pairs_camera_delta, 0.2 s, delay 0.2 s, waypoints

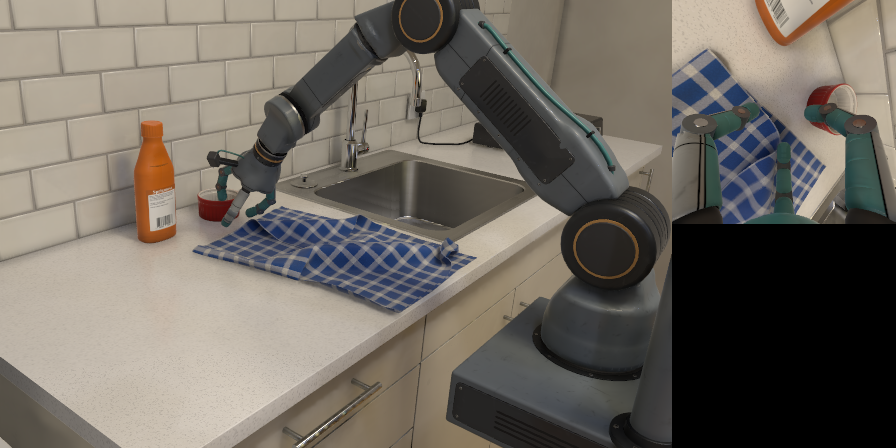R -200 -30 1290, -49 63 60, 20 -59 78, 57, tips 0 -40 146, 30 17 145, -30 17 145. Camera 1412, 5 -93 -36

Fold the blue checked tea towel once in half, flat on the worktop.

position x=-11 y=+18 z=-33 rotation rx=+0.0 ry=-2.2 rz=-1.4 grip=+16 thumb thumb_x=+0 thumb_y=-5 thumb_z=+1 index index_x=+9 index_y=+5 index_z=+1 middle middle_x=-9 middle_y=+5 middle_z=+1
